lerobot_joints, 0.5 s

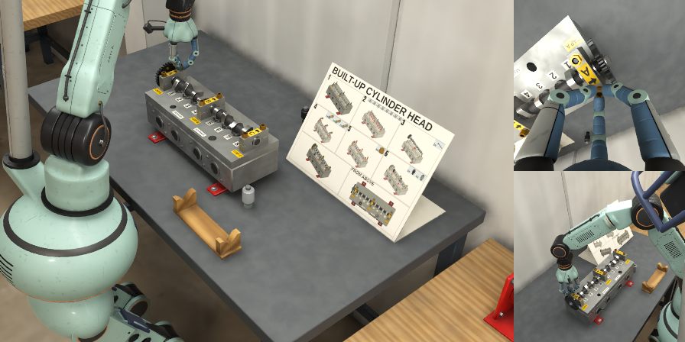R joints -32 22 94 -1 57 4, 422 276 1011, -2 5 -100, 88 47 0, 8, tips 0 -12 146, 11 6 146, -10 5 146. Torso joints 265. Base. Camera -476 -1208 1988, 49 61 -62, 79 -62 1
{"j1.pos": -31.5, "j2.pos": 21.9, "j3.pos": 93.7, "j4.pos": -1.5, "j5.pos": 56.8, "j6.pos": 4.1, "grip.pos": 6, "thumb_x.pos": 0.0, "thumb_y.pos": -12.5, "thumb_z.pos": 145.9, "index_x.pos": 11.3, "index_y.pos": 5.7, "index_z.pos": 145.7, "middle_x.pos": -10.0, "middle_y.pos": 5.2, "middle_z.pos": 146.4, "t1.pos": 264.7, "forward.pos": 0.0, "left.pos": 0.0, "turn_left.pos": 0.0}

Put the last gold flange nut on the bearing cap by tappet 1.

{"j1.pos": -31.5, "j2.pos": 22.0, "j3.pos": 93.6, "j4.pos": -1.3, "j5.pos": 56.6, "j6.pos": 67.3, "grip.pos": 0, "thumb_x.pos": 0.0, "thumb_y.pos": -5.0, "thumb_z.pos": 142.4, "index_x.pos": 2.2, "index_y.pos": 0.8, "index_z.pos": 140.8, "middle_x.pos": -1.5, "middle_y.pos": -0.3, "middle_z.pos": 141.2, "t1.pos": 264.7, "forward.pos": -0.1, "left.pos": 0.0, "turn_left.pos": 0.0}
